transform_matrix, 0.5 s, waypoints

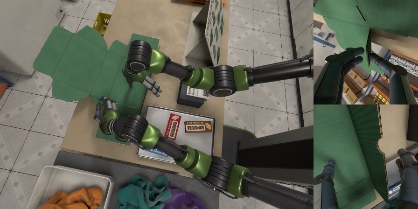R 688 -106 43, -34 6 -94, -92 15 35, 126, tips 0 -76 145, 12 74 147, -12 73 146. L 836 20 72, 65 -63 -43, 47 77 -43, 11, tips 0 16 145, 12 -12 145, -12 -13 147. Base. Camera 590 201 727, 3 -34 -94, -97 -24 5
right matrix: -0.166 -0.924 -0.345 0.688 -0.986 0.154 0.062 -0.106 -0.005 0.350 -0.937 0.043; gripper: 0.126; thumb: 0.000 -0.076 0.145; index: 0.012 0.074 0.147; middle: -0.012 0.073 0.146
left matrix: -0.601 0.471 0.646 0.836 -0.078 0.769 -0.634 0.020 -0.795 -0.432 -0.426 0.072; gripper: 0.011; thumb: 0.000 0.016 0.145; index: 0.012 -0.012 0.145; middle: -0.012 -0.013 0.147
base: 0.000 0.000 0.000

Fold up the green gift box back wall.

right matrix: -0.170 -0.891 -0.421 0.683 -0.985 0.155 0.070 -0.108 0.003 0.427 -0.904 0.028; gripper: 0.118; thumb: 0.000 -0.069 0.148; middle: -0.012 0.074 0.146
left matrix: -0.602 0.470 0.645 0.837 -0.078 0.770 -0.634 0.019 -0.794 -0.432 -0.427 0.071; gripper: 0.040; thumb: 0.000 0.030 0.145; index: 0.012 -0.027 0.147; middle: -0.012 -0.028 0.147
base: 0.000 0.000 0.001
